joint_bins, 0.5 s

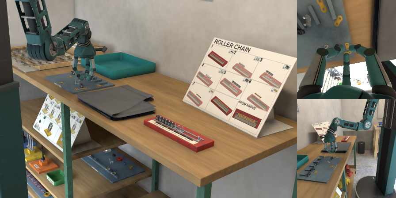R joints -9 10 96 9 -67 165, 494 81 64, -1 -1 -100, -92 -39 1, 15, tips 0 -16 153, 14 8 152, -14 8 152. Torso joints 794. Base. Camera -835 -966 551, 83 45 -33, 49 -87 3

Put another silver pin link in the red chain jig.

102 150 89 124 147 133 27 128 128 128 128 128 128 128 128 128 128 128 128 128
